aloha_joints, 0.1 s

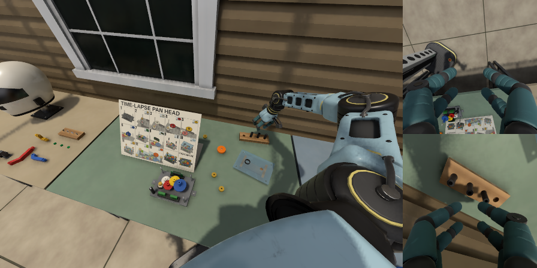R joints 92 78 -122 64 -73 49 81, 456 -616 105, 24 -4 -97, 17 99 0, 23, tips 19 -20 131, 19 20 131, -19 20 131, -19 -20 131. L joints 95 120 -67 126 -75 113 44, 236 471 372, 0 0 -100, 82 57 0, 40, tips 19 28 131, 19 -28 131, -19 -28 131, -19 27 131. Torso joints 798. Base. Head -30 48. Camera 120 -40 676, 58 -33 -74, -50 -87 0
[1.656, 2.092, -1.175, 2.202, -1.315, 1.967, 0.764, 0.36, 0.019, 0.028, 0.131, 0.019, -0.028, 0.131, -0.019, -0.028, 0.131, -0.019, 0.027, 0.131, 1.598, 1.363, -2.136, 1.123, -1.268, 0.853, 1.413, 0.21, 0.019, -0.020, 0.131, 0.019, 0.020, 0.131, -0.019, 0.020, 0.131, -0.019, -0.020, 0.131, 0.798, 0.000, 0.000, 0.000, -0.524, 0.838]

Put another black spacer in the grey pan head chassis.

[1.656, 2.092, -1.174, 2.202, -1.315, 1.967, 0.764, 0.36, 0.019, 0.028, 0.131, 0.019, -0.028, 0.131, -0.019, -0.028, 0.131, -0.019, 0.029, 0.131, 1.588, 1.357, -2.138, 1.117, -1.261, 0.843, 1.410, 0.21, 0.019, -0.020, 0.131, 0.019, 0.020, 0.131, -0.019, 0.021, 0.131, -0.019, -0.019, 0.130, 0.797, 0.000, 0.000, 0.000, -0.523, 0.838]
